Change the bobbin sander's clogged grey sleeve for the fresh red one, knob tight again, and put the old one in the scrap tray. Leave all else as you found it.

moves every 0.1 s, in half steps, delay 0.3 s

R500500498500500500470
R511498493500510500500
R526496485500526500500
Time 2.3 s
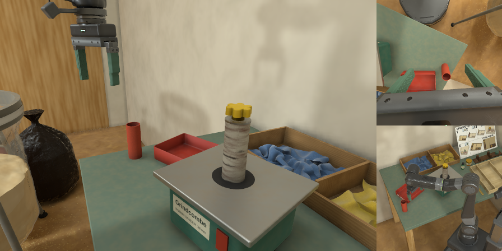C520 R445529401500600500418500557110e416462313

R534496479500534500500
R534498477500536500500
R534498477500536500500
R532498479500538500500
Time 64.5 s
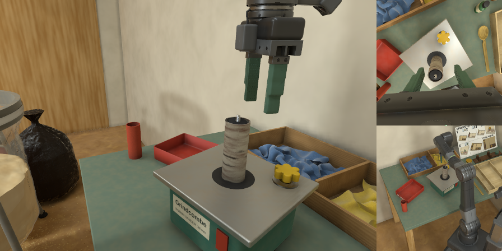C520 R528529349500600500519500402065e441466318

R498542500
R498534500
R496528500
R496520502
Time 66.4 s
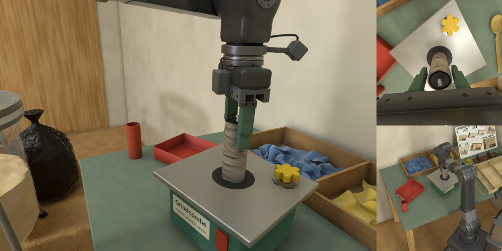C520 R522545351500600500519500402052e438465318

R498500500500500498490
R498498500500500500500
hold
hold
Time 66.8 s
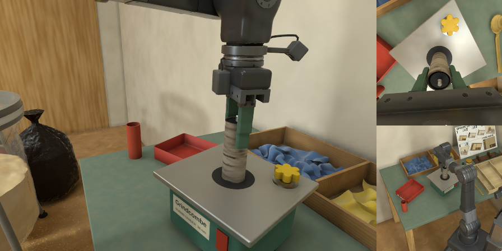C520 R522545350500600500519500402042e438465318

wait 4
R496496500
R498492500
R498488500
R498488500
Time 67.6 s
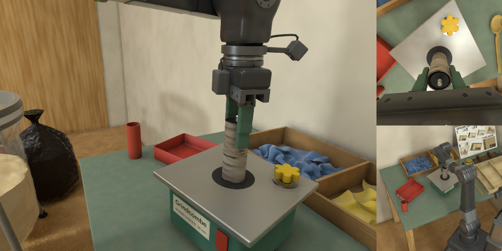C520 R522545350500600500519500402042e438465318

R498486502
R498484502
R498482500
R498480500
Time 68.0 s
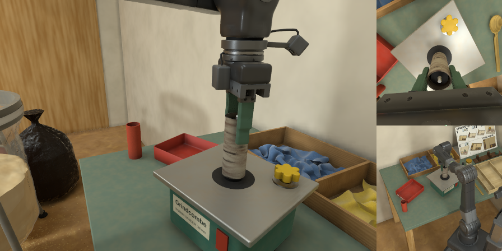C520 R522543350500600500519500402042e437465318

R500480500
R500488500
R498496500
hold
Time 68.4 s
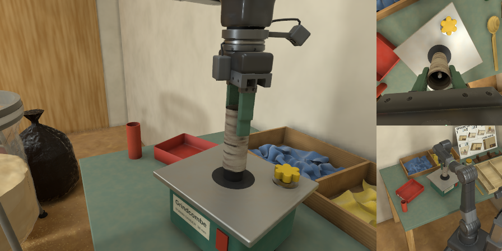C520 R522539351500600500519500402042e437465317

hold
R498488500
R498478498
R498468498
R498460500
R498456500
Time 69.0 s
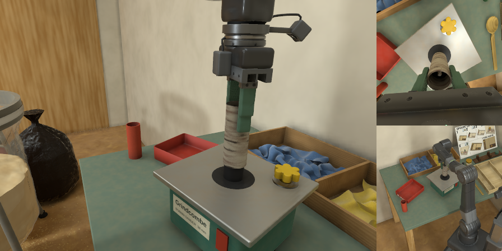C520 R522537351500600500519500402042e436465317

R498456498
R498458498
R498460498
R498460500
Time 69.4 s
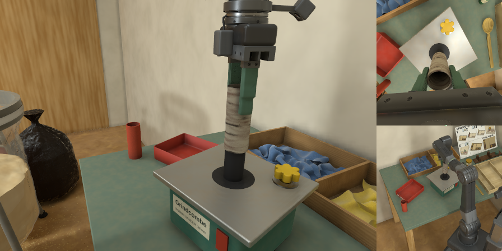C520 R522529350500600500519500402042e436465317

R498460500
R498462500
R498464500
R498468500
